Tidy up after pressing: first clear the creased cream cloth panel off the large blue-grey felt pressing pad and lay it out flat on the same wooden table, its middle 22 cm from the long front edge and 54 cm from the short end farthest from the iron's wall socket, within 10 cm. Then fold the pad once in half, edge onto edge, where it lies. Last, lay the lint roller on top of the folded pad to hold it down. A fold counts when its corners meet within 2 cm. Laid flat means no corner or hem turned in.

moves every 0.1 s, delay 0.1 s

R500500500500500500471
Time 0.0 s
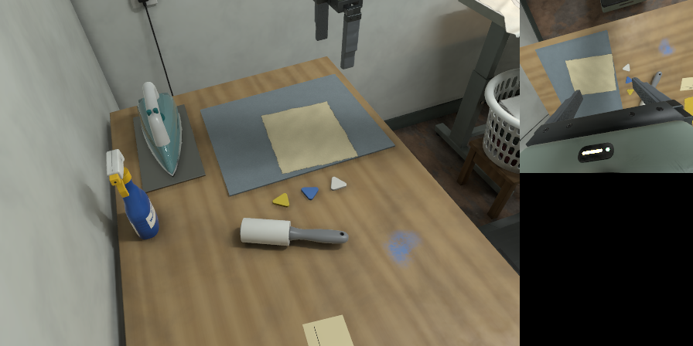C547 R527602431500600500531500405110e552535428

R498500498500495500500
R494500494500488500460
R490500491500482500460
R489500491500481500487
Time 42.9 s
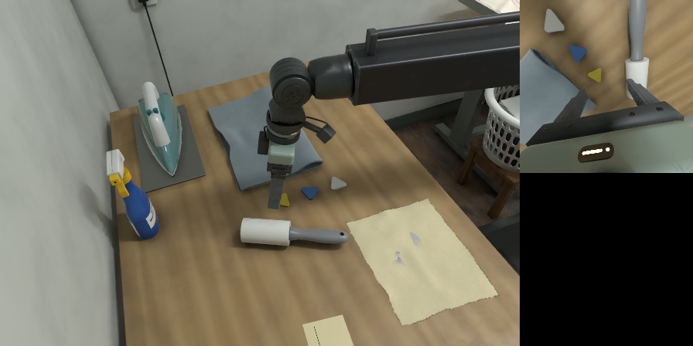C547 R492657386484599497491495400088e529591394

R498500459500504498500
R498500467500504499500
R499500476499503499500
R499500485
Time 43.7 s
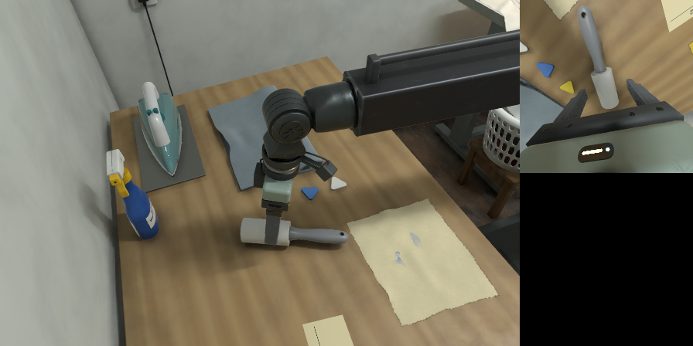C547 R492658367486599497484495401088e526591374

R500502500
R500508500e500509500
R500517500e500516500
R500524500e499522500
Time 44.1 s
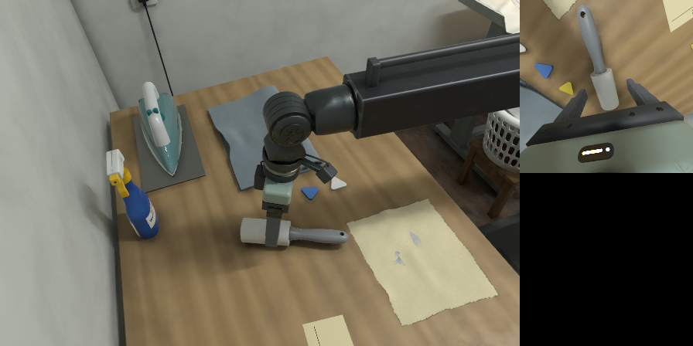C547 R492661367486599497484495401088e526594374

R500526500e499524500
R500522500e500523500
R501515500e501515500
hold
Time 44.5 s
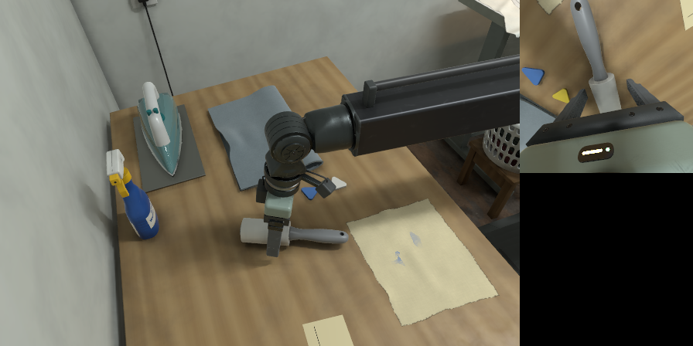C547 R492670367486599497484495401088e526603374

R500500500
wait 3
R500500500500500500494
hold
hold
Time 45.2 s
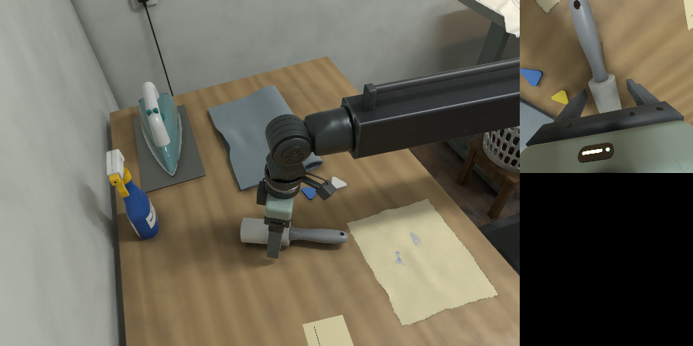C547 R492670367486599497484495401088e526604374

hold
hold
R500499500500500500494
hold
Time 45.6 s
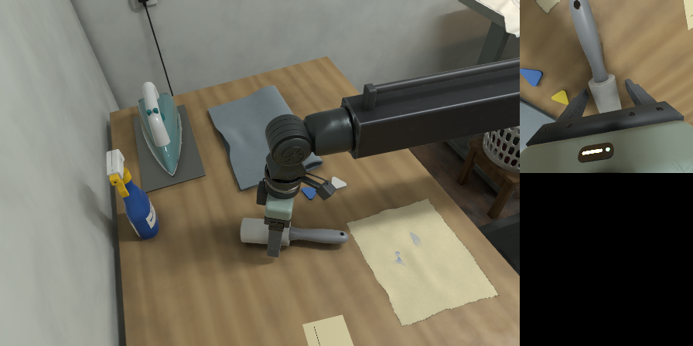C547 R492670367486599497484495401076e526604374

R500500500500500500494
hold
R500500500500500500494
hold
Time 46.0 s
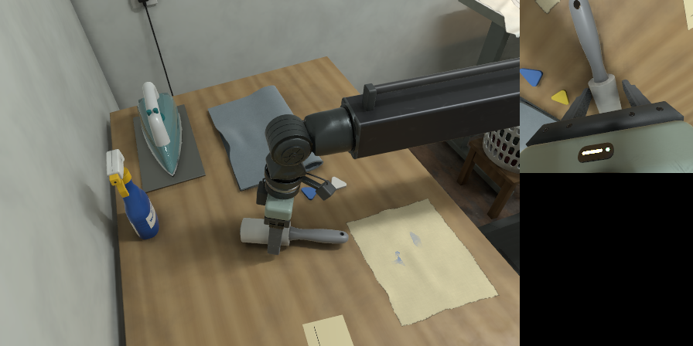C547 R492670367486599497484495401064e526604374

R500499501500500500494
hold
R500500500500500500494
hold
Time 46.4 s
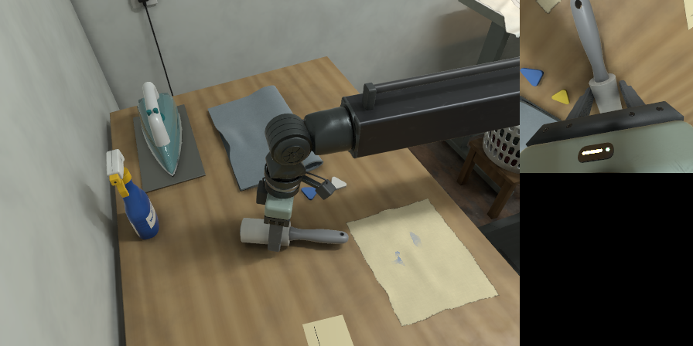C547 R492670368486599497484495401052e526603374

R501500500500500500494
hold
R500499500500500500494
hold
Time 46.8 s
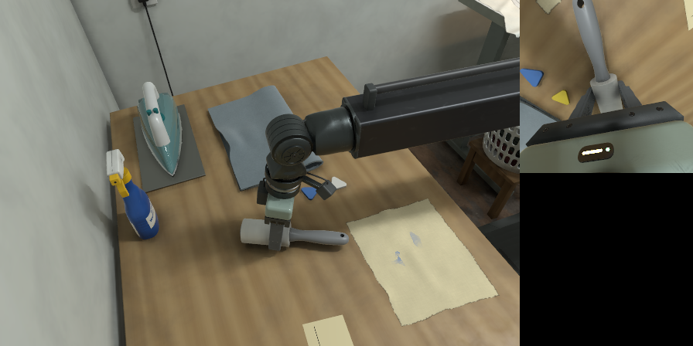C547 R492670367486599497484495401051e526603374

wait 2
R500498500
R500492500e500492500
R500483500e500484500
R501477500e501478500
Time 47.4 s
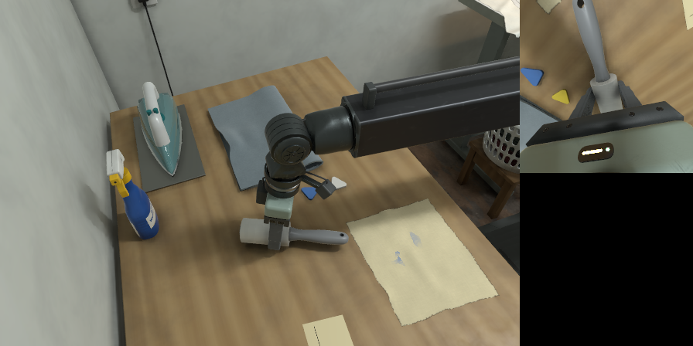C547 R492668367486599497484495401051e526600374

R501475500e501476500
R500480500e500481500
R500489500e500489500
hold
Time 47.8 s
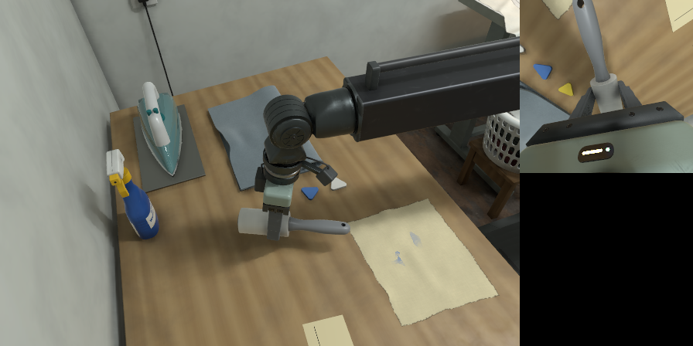C547 R492659367486599497484495401051e526592374

hold
R499500510500504501500
R498499522499508501500
R496498535498513502500
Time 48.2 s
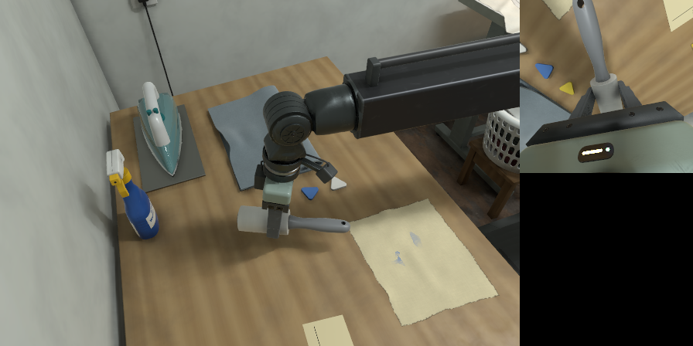C547 R492659370485599498481495402051e526593378

R495498543498516502500
R494498549499519503500
R495499550499519503500
R495499549498518503500
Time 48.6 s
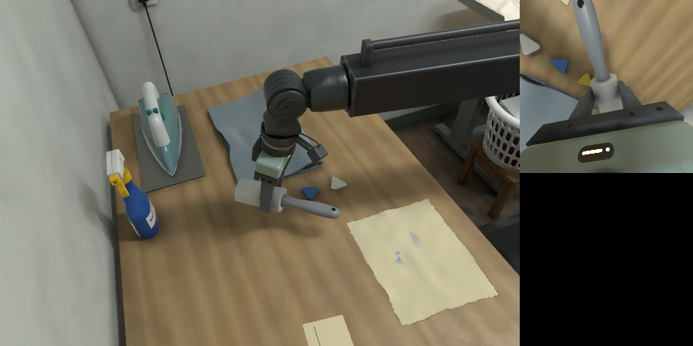C547 R489658385483598498461492408051e526592390

R495498550497519503500
R494498549498519503500
R495498548498518503500
R494498549497518503500
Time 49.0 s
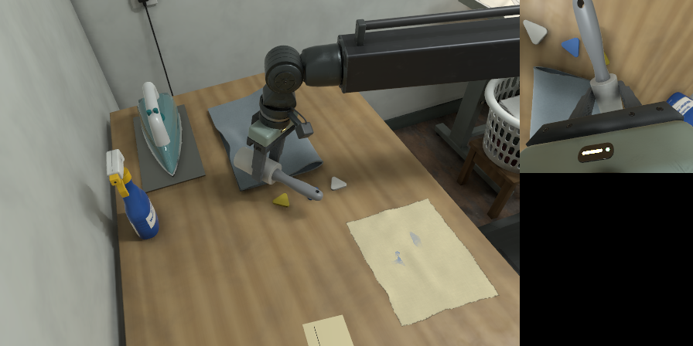C547 R487658406479598500439487422051e526592407

R495498550497519503500
R495498550497519503500
R495498549497518504500
R495498547497517504500
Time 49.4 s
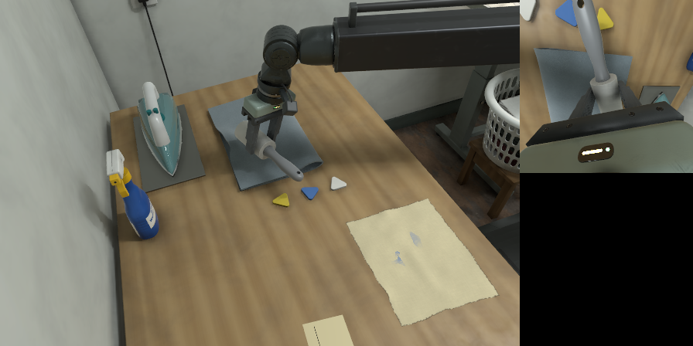C547 R484657429474597502419480445051e526592428

R495498544497516503500
R495498537497514503500
R497498531498511502500
R498498522499508502500
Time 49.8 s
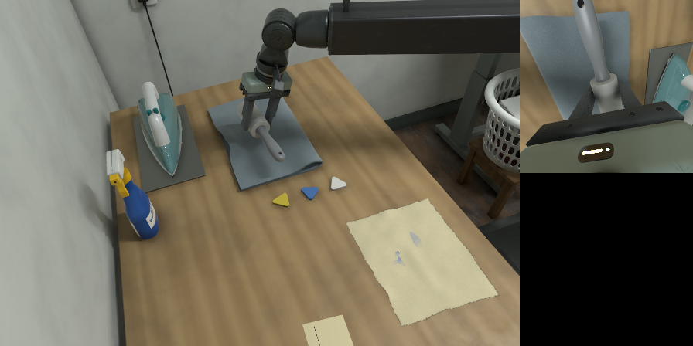C547 R481657444471596503411474463051e525592439

R499499514499505501500
R499499506
R500499502500501500500
hold
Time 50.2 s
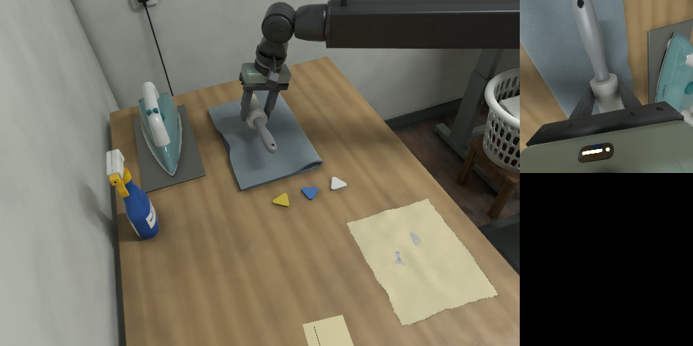C547 R480656451470595504409472471051e525592445

hold
R500500500
R500505500e500505500
R500513500e501514500
R500521500e500520500
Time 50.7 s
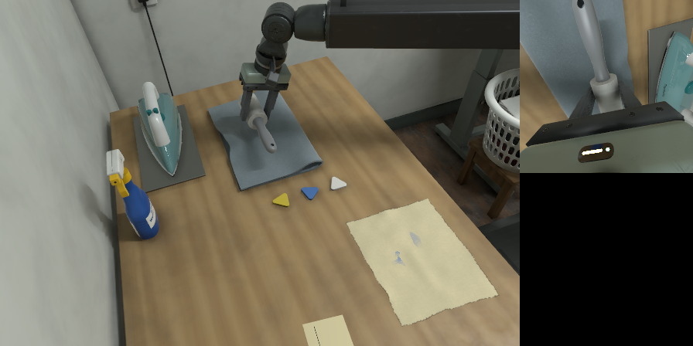C547 R481657451470595504408472471051e525593444

R500523500e501523500
R500519500e501520500
R500511500e501512500
Re501504500
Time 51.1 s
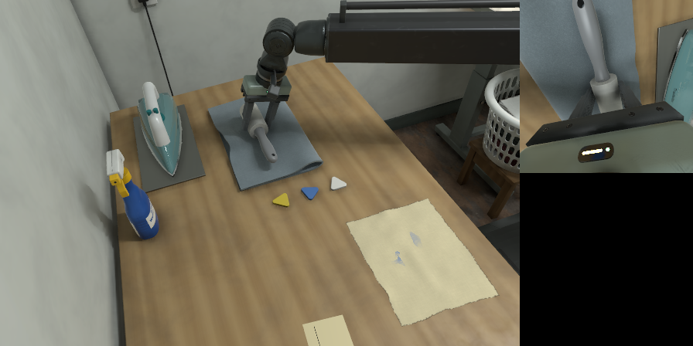C547 R480666451470595504408472471051e525602444

hold
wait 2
R501500500500500500521
hold
hold
